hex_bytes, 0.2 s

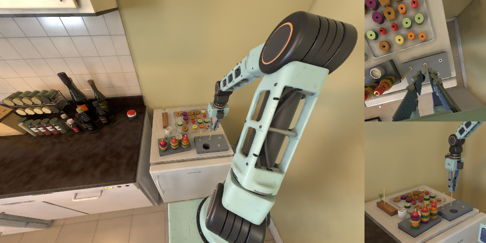R 192 574 502, 0 100 0, 99 0 11, 20. Base. Camera 718, 0 72 70, 100 0 0

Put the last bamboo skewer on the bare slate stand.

8267DD6C0800800800DAE800800800
